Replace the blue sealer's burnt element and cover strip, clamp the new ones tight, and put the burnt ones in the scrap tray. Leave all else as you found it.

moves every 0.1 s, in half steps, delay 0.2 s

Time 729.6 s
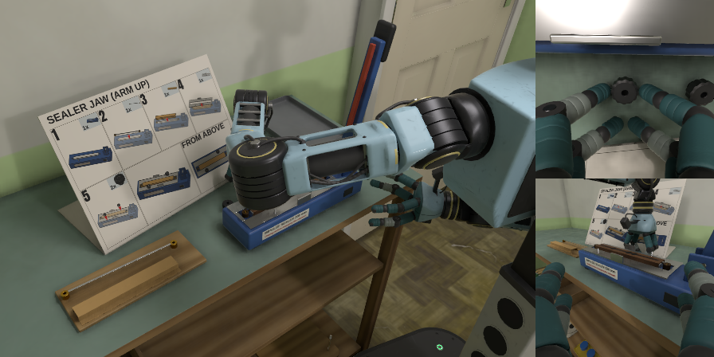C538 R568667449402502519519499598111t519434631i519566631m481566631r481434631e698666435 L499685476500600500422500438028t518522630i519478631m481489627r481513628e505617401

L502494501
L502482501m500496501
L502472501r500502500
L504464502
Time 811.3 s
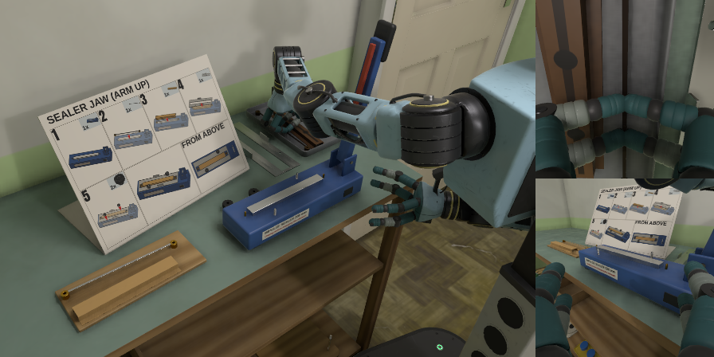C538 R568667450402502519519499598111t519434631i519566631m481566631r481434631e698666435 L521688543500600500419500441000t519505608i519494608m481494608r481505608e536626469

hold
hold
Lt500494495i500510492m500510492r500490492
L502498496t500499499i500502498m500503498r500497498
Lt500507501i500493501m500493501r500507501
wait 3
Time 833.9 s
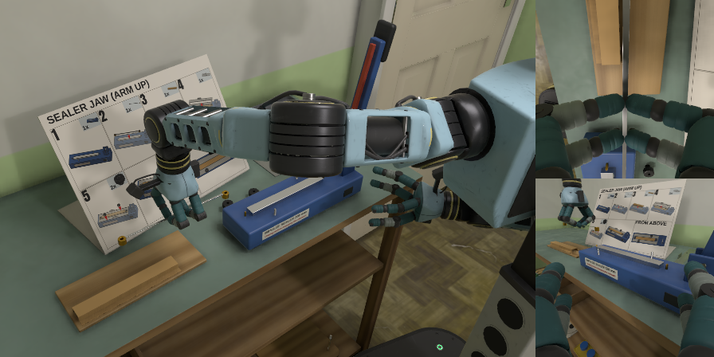C538 R568667449402502519519499598111t519434631i519566631m481566631r481434631e698666435 L467666426499600500438500579000t519508608i519492608m481492608r481508608e519583376

L562496533
L562496533
L560496532
L560498532
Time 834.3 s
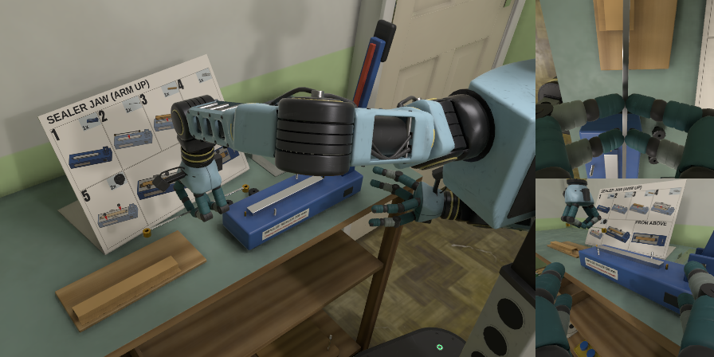C538 R568667449402502519519499598111t519434631i519566631m481566631r481434631e698666435 L477665431499600500438499579000t519508608i519492608m481492608r481508608e521581375

L561500535
L563500536
L561500535
L559498534
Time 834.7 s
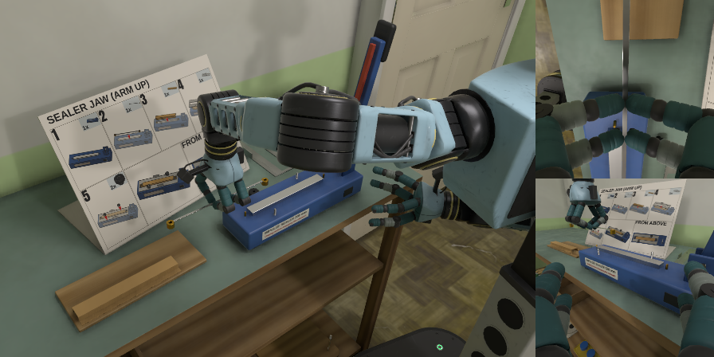C538 R568667449402502519519499598111t519434631i519566631m481566631r481434631e698666435 L487665437500600500438500579000t519508608i519492608m481492608r481508608e521580375

L557498533
L557498533
L555500534
L555502534e482520509
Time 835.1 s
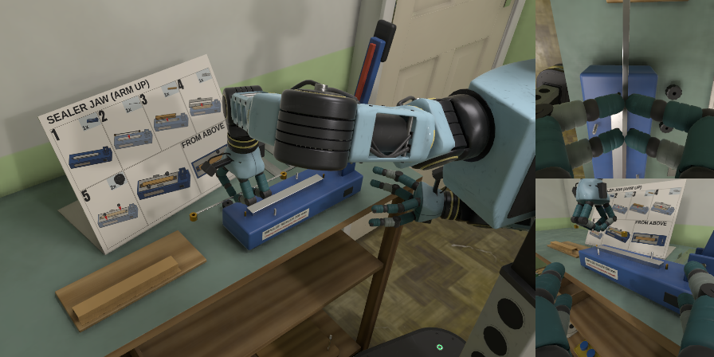C538 R568667449402502519519499598111t519434631i519566631m481566631r481434631e698666435 L497665443500600500438500579000t519508608i519492608m481492608r481508608e520580376

L555502534
L554504532
L552506531
L550508530
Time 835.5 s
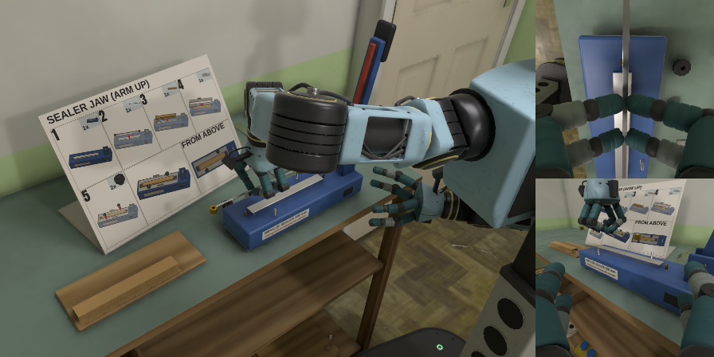C538 R568667449402502519519499598111t519434631i519566631m481566631r481434631e698666435 L507665448500600500438500579000t519508608i519492608m481492608r481508608e518583378

L546508530i500503498m500504497r500497499
L542510528
L537512524
L532520521
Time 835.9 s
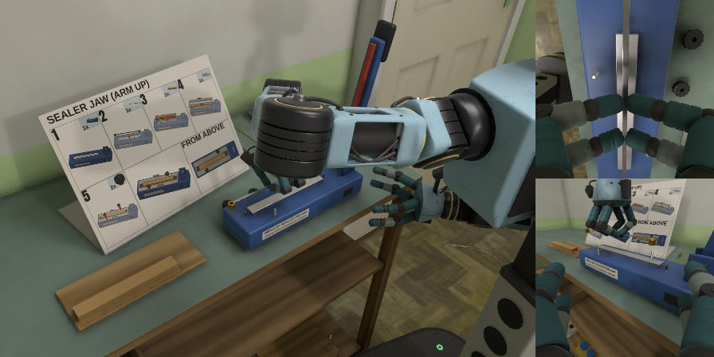C538 R568667449402502519519499598111t519434631i519566631m481566631r481434631e698666435 L515667453500600500438500579000t519508608i519492608m481492608r481508608e514587381

L527524517
L519520511
hold
Lr500496497
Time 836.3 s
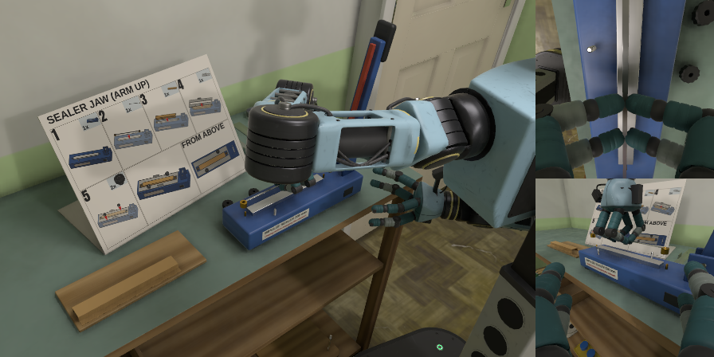C538 R568667449402502519519499598111t519434631i519566631m481566631r481434631e698666435 L520670457500600500438500579000t519508608i519492608m481492608r481508609e511592385

hold
hold
L499502502
L498504504500502500500
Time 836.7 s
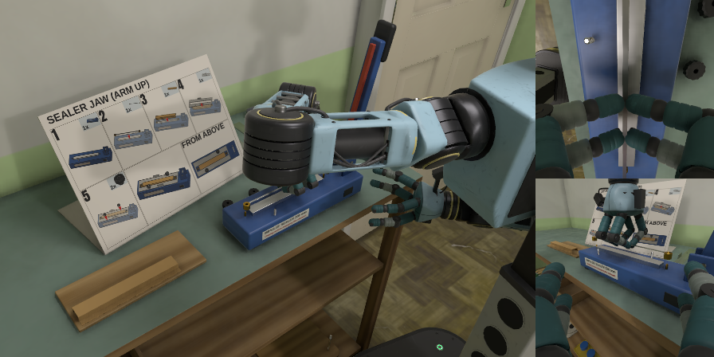C538 R568667449402502519519499598111t519434631i519566631m481566631r481434631e698666435 L521671458500600500438500579000t519508608i519492608m481492608r481508609e510593386

L498506504
L500508504
L501508503
L501508503
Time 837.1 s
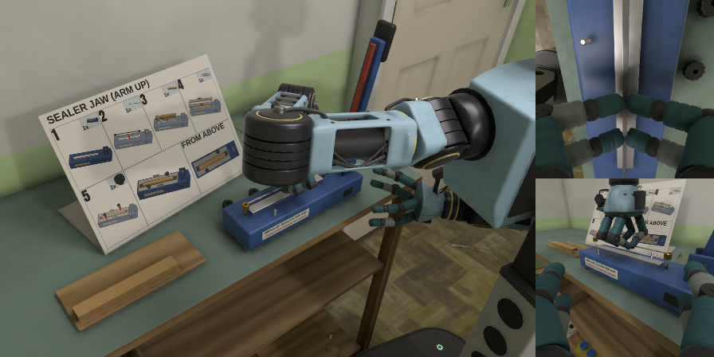C538 R568667449402502519519499598111t519434631i519566631m481566631r481434631e698666435 L521672458500600500439500579000t519508608i519492608m481492608r481508609e510594386

hold
hold
hold
hold
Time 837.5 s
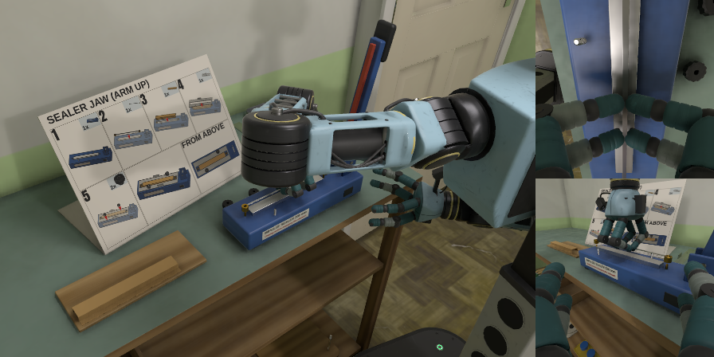C538 R568667449402502519519499598111t519434631i519566631m481566631r481434631e698666435 L521674459500600500439500579000t519508608i519492608m481492608r481508609e509595387

hold
L502500501
L504502500
L504504500
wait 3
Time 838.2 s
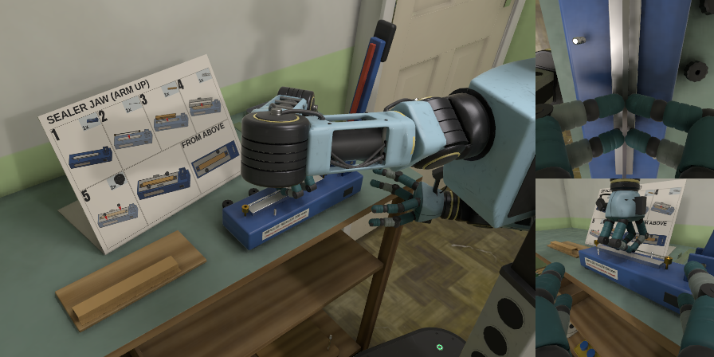C538 R568667449402502519519499598111t519434631i519566631m481566631r481434631e698666435 L521674459500600500439500579000t519508608i519492608m481492608r481508609e509595387

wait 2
L503500499
L502502501
L502504501
hold
L503502499
L503502499
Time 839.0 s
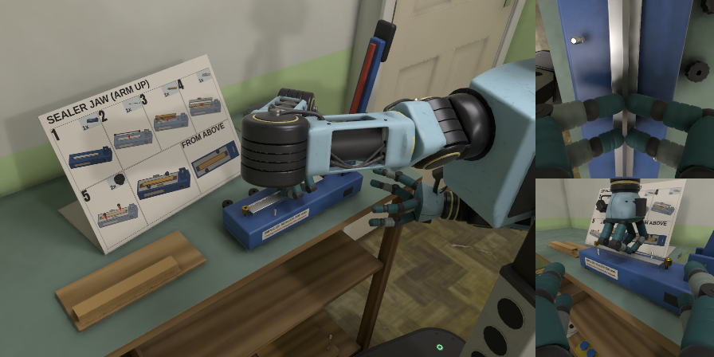C538 R568667449402502519519499598111t519434631i519566631m481566631r481434631e698666435 L521675459500600500439500579000t519508608i519492608m481492608r481508609e509595387

hold
L502502501
hold
hold
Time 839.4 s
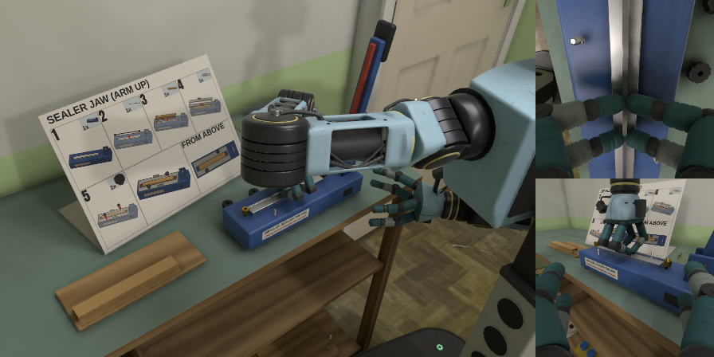C538 R568667449402502519519499598111t519434631i519566631m481566631r481434631e698666435 L521675459500600500439500579000t519508608i519492608m481492608r481508609e509596388

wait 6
L502498501t500499500i500502499m500502499r500497498
Lt500499500i500501500m500501500r500499500
Lt500502500i500498500m500498500r500502500
Lt500504500i500497500m500497500r500504500
Lm500497499
hold
L503498499
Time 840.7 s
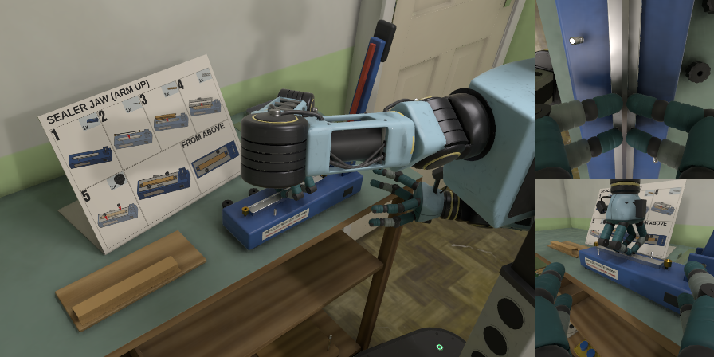C538 R568667449402502519519499598111t519434631i519566631m481566631r481434631e698666435 L521675459500600500439500579003t519510609i519490609m481490609r481510609e509596388

hold
hold
Li500499500m500499501
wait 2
L497480497
L493464492
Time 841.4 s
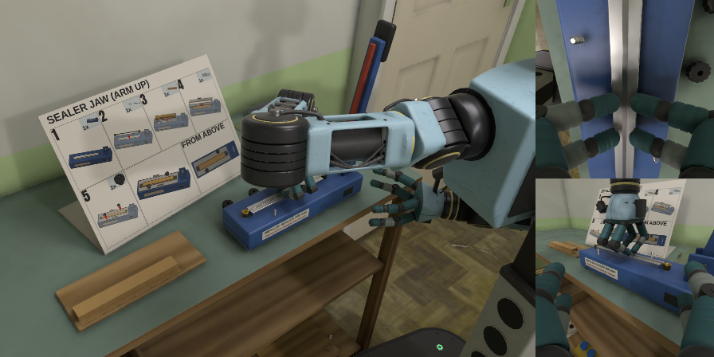C538 R568667449402502519519499598111t519434631i519566631m481566631r481434631e698666435 L521675459500600500439500579008t519512609i519488609m481488609r481512609e509596388

L479456484
L464462472t500505500i500495500m500496500r500505500
L446470460
L435478450t500506500i500494500m500494500r500506500
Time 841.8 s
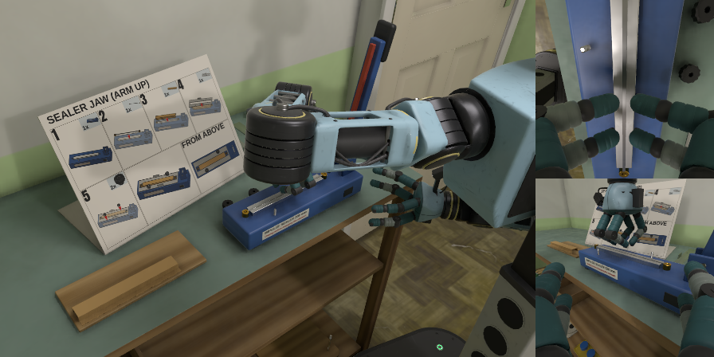C538 R568667449402502519519499598111t519434631i519566631m481566631r481434631e698666435 L519670457500600501439500579008t519512609i519488609m481488609r481512609e510592386

L428484447t500506500i500494500m500493500r500506500
L426488446t500505500i500494500m500494500r500506500
L424494445499498502500t500507501i500493501m500493501r500507501
L424498445
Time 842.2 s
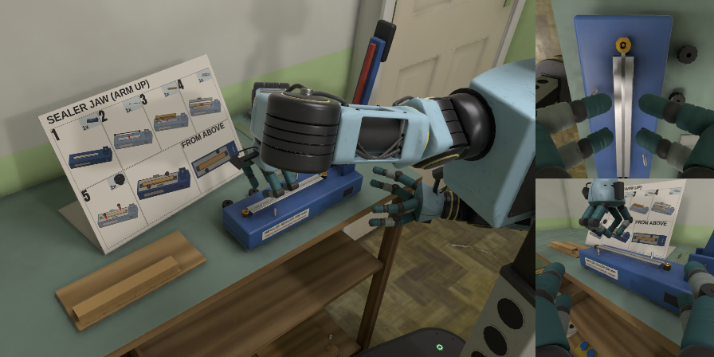C538 R568667449402502519519499598111t519434631i519566631m481566631r481434631e698666435 L506666448501600501439500579024t519521609i519480609m481480609r481520609e518582378

L425502443t500506503i500494503m500494503r500506503
L426504441499498502500t500503502i500497502m500497502r500503502
L424504440t500509507i500490507m500490507r500510507
L423502442499498502500t500505505i500494505m500494505r500506505
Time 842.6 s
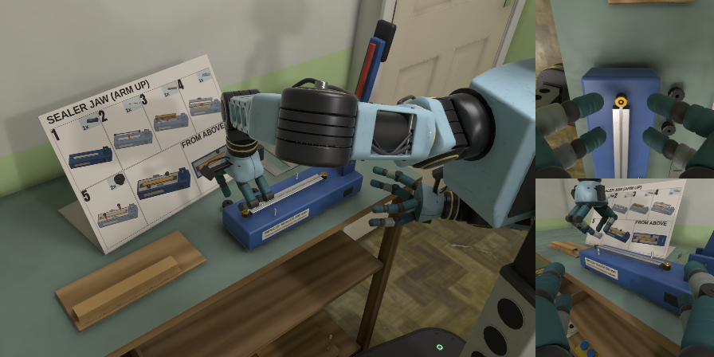C538 R568667449402502519519499598111t519434631i519566631m481566631r481434631e698666435 L494666440500600501438500579036t519526611i519474611m481474611r481525611e521579376

L423502442499498502500t500512512i500487512m500487512r500513512e502510492
L426504441t500507506i500492507m500492507r500508507
L427506439499498502500t500510513i500488514m500488514r500512514
L428508438t500505508i500494509m500494509r500506509
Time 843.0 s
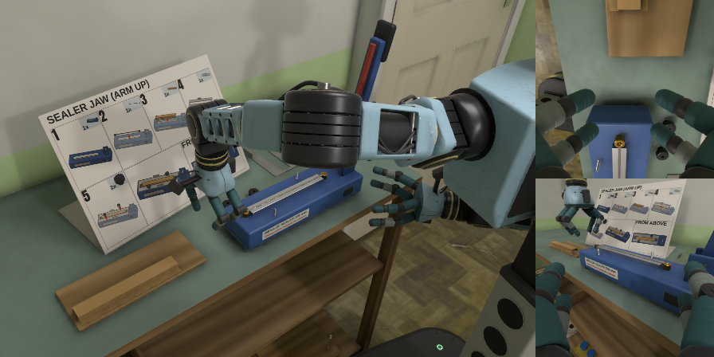C538 R568667449402502519519499598111t519434631i519566631m481566631r481434631e698666435 L481667430500600501437500578056t519537621i519464620m481464620r481536620e522579374

L428508440499496502500t500509507i500490507m500490507r500510507
L429508443t500505502i500495503m500495503r500505503
L430510446t500509501i500491501m500491501r500509501
L431512448t500503501i500497501m500497501r500503501
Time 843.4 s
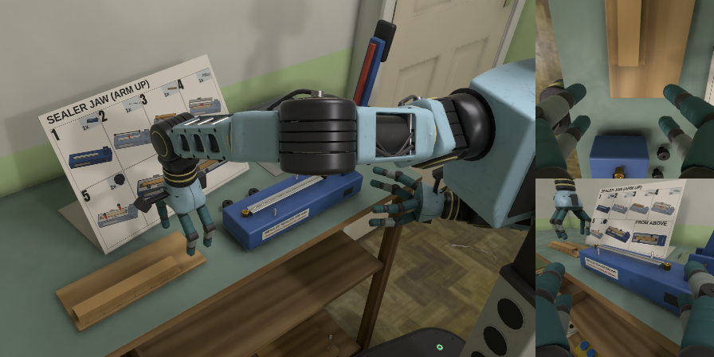C538 R568667449402502519519499598111t519434631i519566631m481566631r481434631e699666435 L468669419500600501436500577077t519546630i519454630m481454630r481546630e521581374

L435516450t500509500i500491500m500491500r500509500
L439520452t500505500i500495500m500495500r500505500
L442522453t500509500i500490500m500490500r500510500
L445522457t500505500i500494500m500494500r500506500
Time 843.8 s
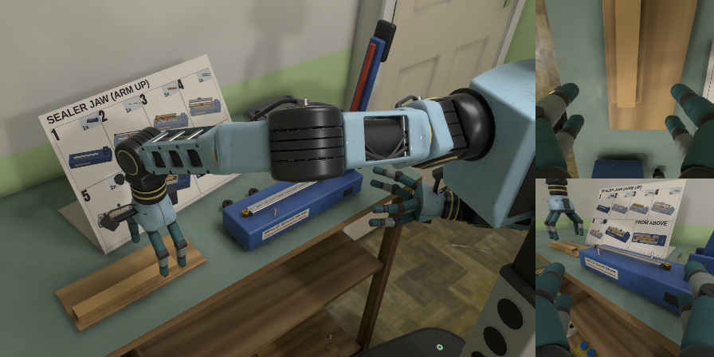C538 R568667449402502519519499598111t519434631i519566631m481566631r481434631e699666435 L456671410501600501436500577092t519554631i519446631m481446631r481554631e518585376

L449520459t500509500i500491500m500491500r500509500
L453518463t500506500
L468512474
Lm500498500r500502500
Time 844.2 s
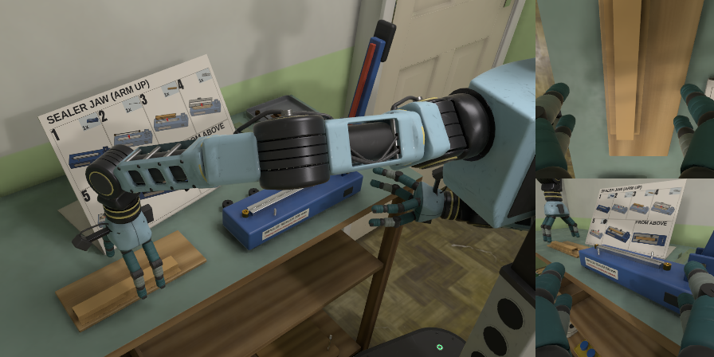C538 R568667449402502519519499598111t519434631i519566631m481566631r481434631e699666435 L447675402501600501436500577111t519564631i519437631m481437631r481563631e514591379

hold
hold
hold
hold
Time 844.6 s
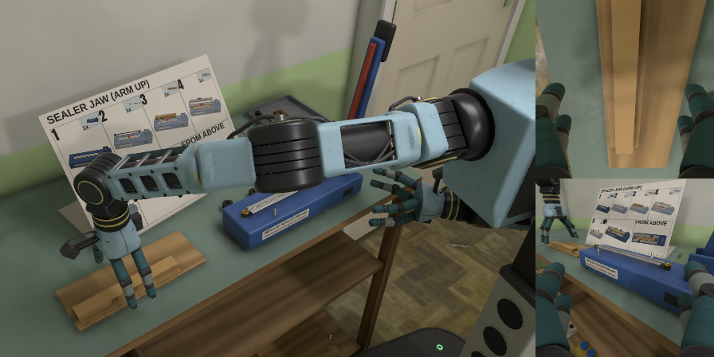C538 R568667449402502519519499598111t519434631i519566631m481566631r481434631e699666435 L444676400500600501436500577112t519566631i519434631m481434631r481566631e513594381

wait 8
L502500501t500490500i500505500m500510500r500490500
L502504501t500488500i500511500m500512500r500488500
L502506501t500489500i500512500m500512500r500488500
L502508501t500490500i500512500m500511500r500489500
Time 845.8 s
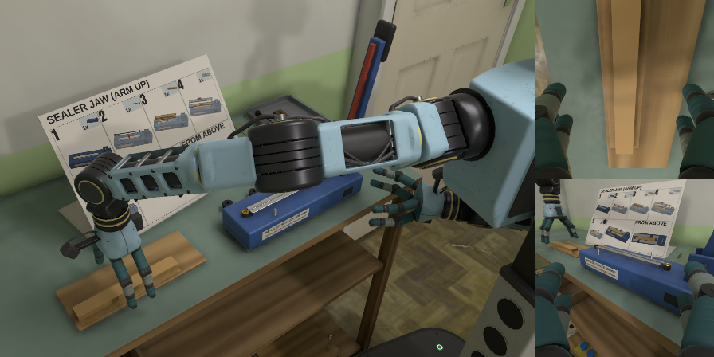C538 R568667449402502519519499598111t519434631i519566631m481566631r481434631e699666435 L444677400500600500436499577108t519561632i519437631m481438632r481562631e513593381

L502508501t500489500i500511500m500511500r500489500
L502508501t500490500i500512500m500511500r500489500
L502508501t500490500i500512500m500511500r500489500
L502506501t500490500i500511500m500511500r500489500
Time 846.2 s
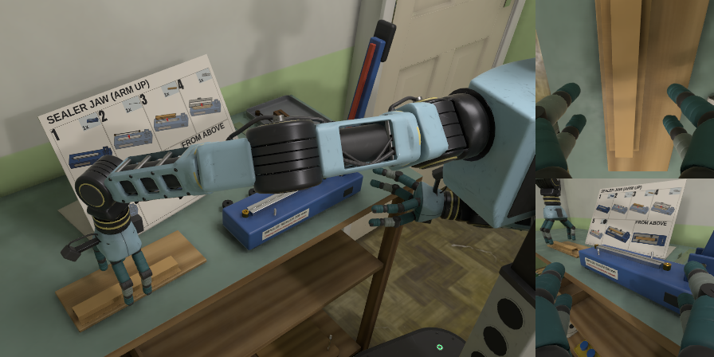C538 R568667449402502519519499598111t519434631i519566631m481566631r481434631e699666435 L444678400500600500436499577080t519547632i519451631m481452631r481548631e512594381

L502504501t500489500i500511500m500511500r500489500
Lt500489500i500512500m500511500r500489500
Lt500489500i500512500m500512500r500488500
Lt500494500i500505500m500505500r500495500
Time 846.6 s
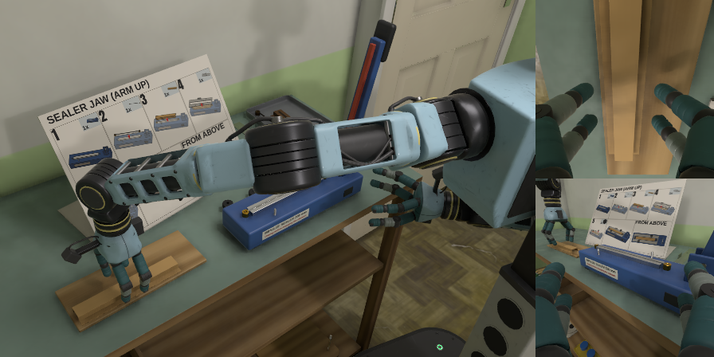C538 R568667449402502519519499598111t519434631i519566631m481566631r481434631e699666435 L443679400500600500436499577055t519535632i519464631m481464631r481536631e512595382

Lt500495500i500505500m500506500r500494500
Lt500496499i500505499m500505499r500495499
L502500501t500498500i500504500m500504500r500496500
L503506499t500499500
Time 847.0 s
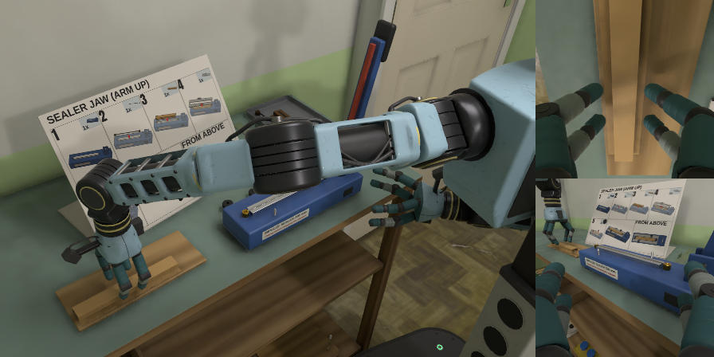C538 R568667449402502519519499598111t519434631i519566631m481566631r481434631e699666435 L443679400500600500436499577038t519526632i519472631m481472632r481528632e512595382

L503510499i500501500
L503512499
L502512501
L504512502
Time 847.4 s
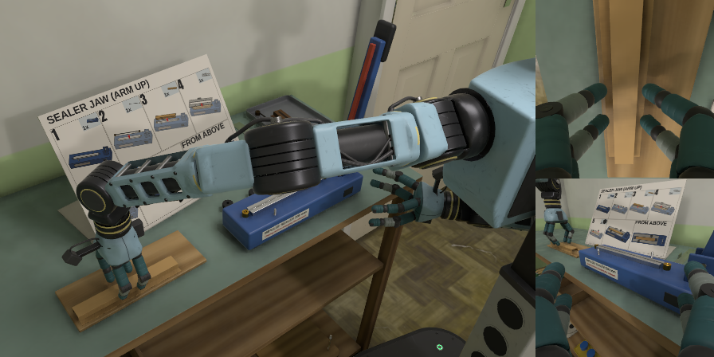C538 R568667449402502519519499598111t519434631i519566631m481566631r481434631e699666435 L443681400500600500436500577033t519524632i519475631m481475631r481525631e512595382

L504510502
L504508502
L502506501
hold
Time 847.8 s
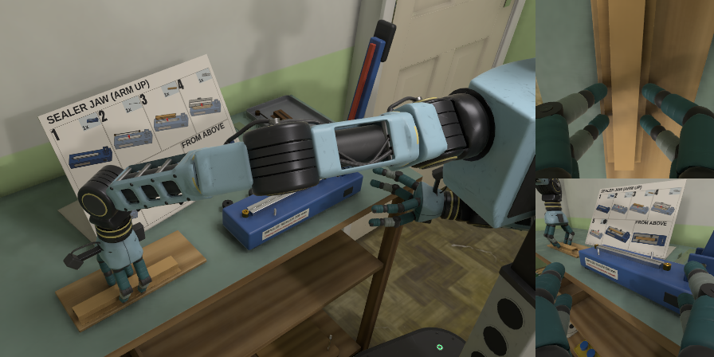C538 R568667449402502519519499598111t519434631i519566631m481566631r481434631e699666435 L444683400500600500436500577033t519524632i519475631m481476632r481524631e511596382

L502502501
hold
L502502501
hold
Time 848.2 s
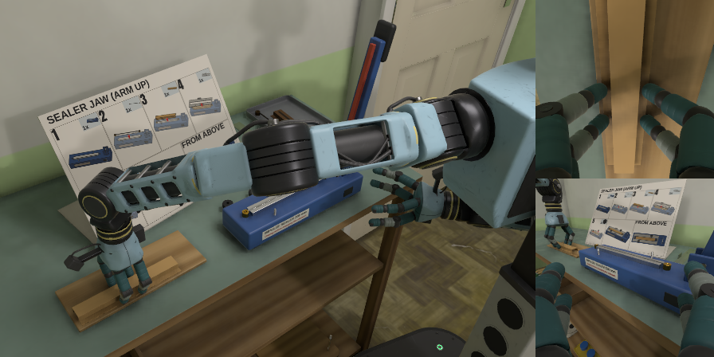C538 R568667449402502519519499598111t519434631i519566631m481566631r481434631e699666435 L444684400500600500436500577033t519524632i519475631m481476632r481524631e511596383

L500502500
L502498501m500500499
Lt500501499
Lr500500499
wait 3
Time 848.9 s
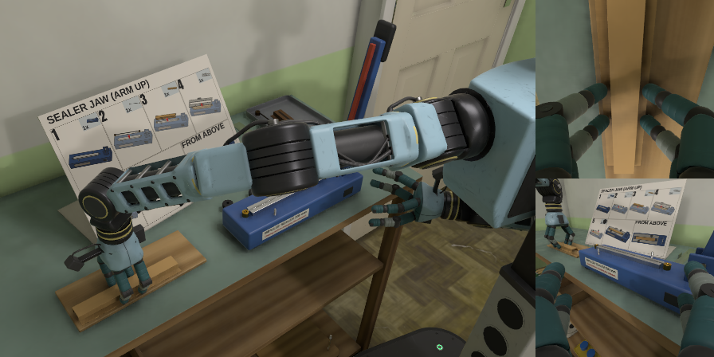C538 R568667449402502519519499598111t519434631i519566631m481566631r481434631e699666435 L444684400500600500436499577033t519525631i519475631m481476631r481524631e511596383

Lt500496500i500505500m500504500r500496500
hold
Li500505500
Lt500501500i500501499m500500501r500500501
Lt500497499i500506498m500505499r500495499
Lt500494498i500511496m500510497r500490497
Lt500491498i500514496m500513496r500486496
hold
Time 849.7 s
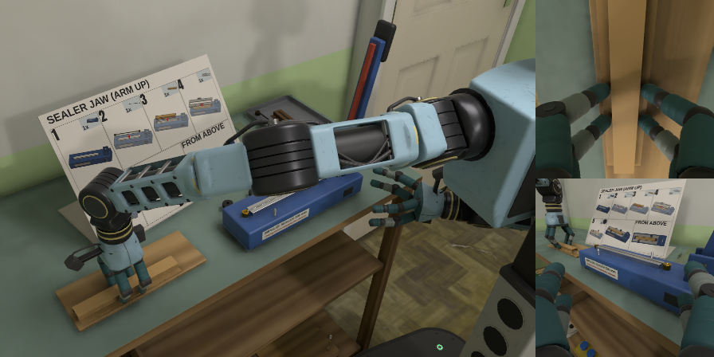C538 R568667449402502519519499598111t519434631i519566631m481566631r481434631e699666435 L444684400500600500436499577029t519523631i519478631m481478631r481523631e511596383

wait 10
L500496500
L500494500
L500492500
L503490499
L503486499
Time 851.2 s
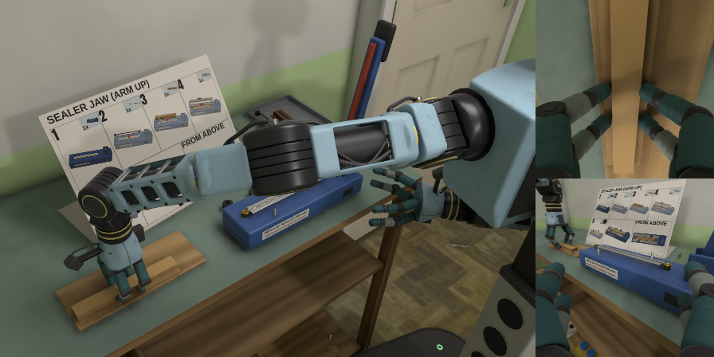C538 R568667449402502519519499598111t519434631i519566631m481566631r481434631e699666435 L443684400500600500436499577025t519521630i519479631m481478631r481523631e511596383

L504484500
L504484502
L504486502
L502490501
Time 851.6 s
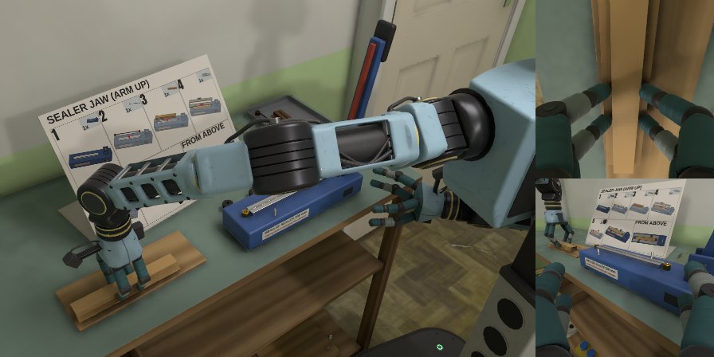C538 R568667449402502519519499598111t519434631i519566631m481566631r481434631e699666435 L443682400500600500436499577025t519520630i519479631m481478631r481523631e512596382

hold
hold
hold
L502496501t500492498i500516495m500515495r500484495
L502494501t500490497i500519493m500518493r500481493
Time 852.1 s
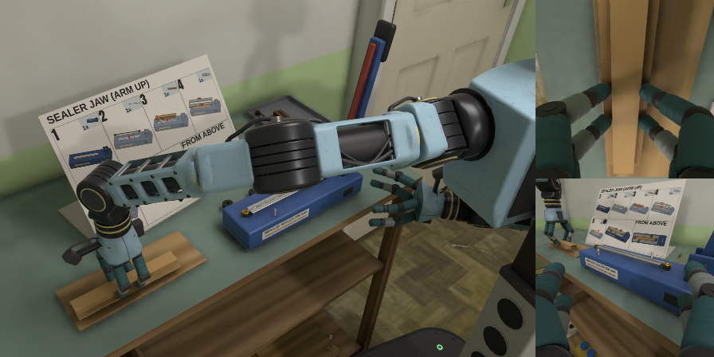C538 R568667449402502519519499598111t519434631i519566631m481566631r481434631e699666435 L443680400500600500436500577025t519520630i519479631m481478631r481523631e512595382

L503494499m500519493r500480493
L503494499t500490496i500520492r500480492
L503494499
L502492501
L502492501
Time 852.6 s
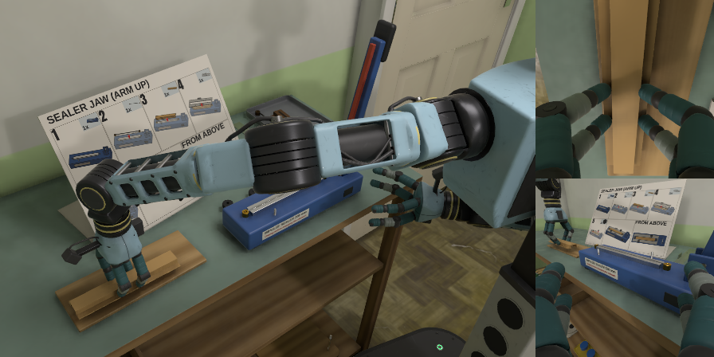C538 R568667449402502519519499598111t519434631i519566631m481566631r481434631e699666435 L444680400500600500436499577025t519520630i519479631m481478631r481523631e512595382

L502490501
hold
hold
hold
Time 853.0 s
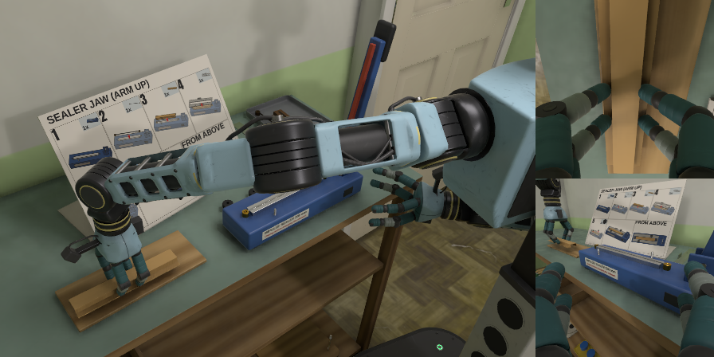C538 R568667449402502519519499598111t519434631i519566631m481566631r481434631e699666435 L443679400500600500436499577025t519520630i519479631m481478631r481523631e512594381

hold
L507482503
L510466507
L515456509
L518456513
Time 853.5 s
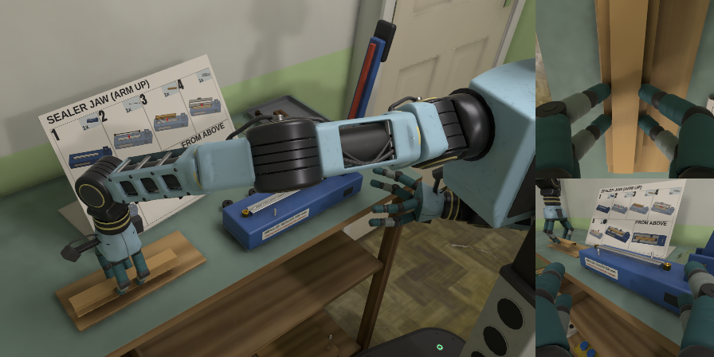C538 R568667449402502519519499598111t519434631i519566631m481566631r481434631e699666435 L444678400500600500436499577025t519520630i519479631m481478631r481523631e512594381

L526462519498502499500
L533466524
L539468529
L546470534
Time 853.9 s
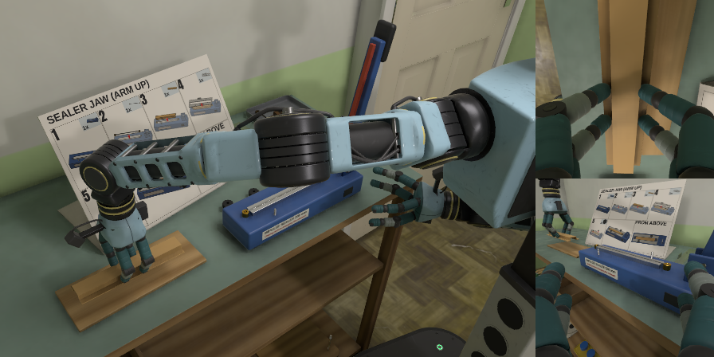C538 R568667449402502519519499598111t519434631i519566631m481566631r481434631e699666435 L446671402499600500436500577025t519520630i519479631m481478631r481523631e515589379

L552474540
L556478541501502498500
L556482541
L557488540
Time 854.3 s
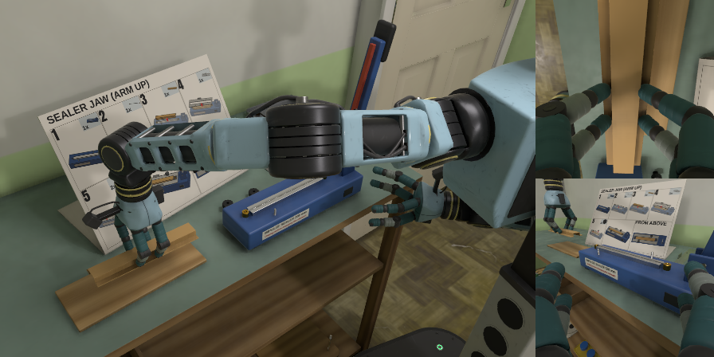C538 R568667449402502519519499598111t519434631i519566631m481566631r481434631e699666435 L453666408499600499437500577025t519520630i519479631m481478631r481523631e518584376

L557492540e514488489
L557494540
L556496541
L555498543
